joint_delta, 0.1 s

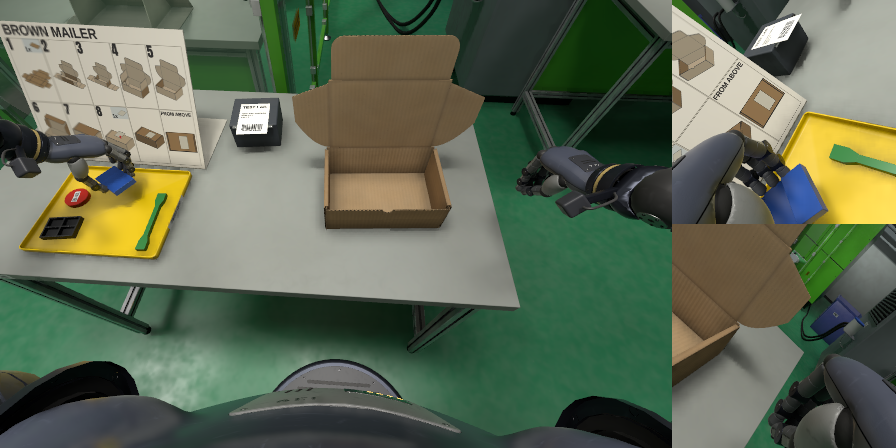R joints 36 86 -51 124 44 -36 45, 496 -332 936, 24 5 -97, 94 23 25, 0, tips 14 45 123, 20 52 125, 4 50 125, -13 51 121, -28 53 109. L joints 94 77 -119 73 -47 43 119, 520 523 869, -1 0 -100, -83 56 1, 45, tips 15 -20 124, 21 -79 125, 4 -80 126, -12 -77 122, -27 -75 109. Torso joints 687. Camera 118 4 1383, 52 3 -85, 6 -100 0

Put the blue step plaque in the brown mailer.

R500501500500500501501500t503514494i499491496m500497499r500500500l500500500 L507503500511490502509485t500482496i500513498m500505498r500502500l500500500
